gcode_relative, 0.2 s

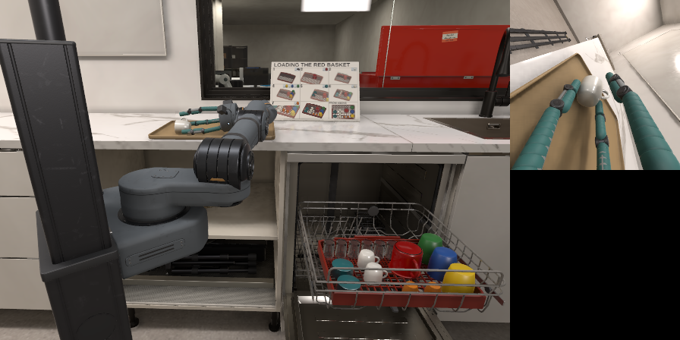R 336 454 748, -77 63 -14, -26 -11 96, 60. Base. Camera -113 -624 958, 55 77 -33, 81 -58 0

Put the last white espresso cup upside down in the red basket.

G91 G1 X0.4 Y-2.2 Z9.7 A0.0 B0.0 C0.0 S20.4
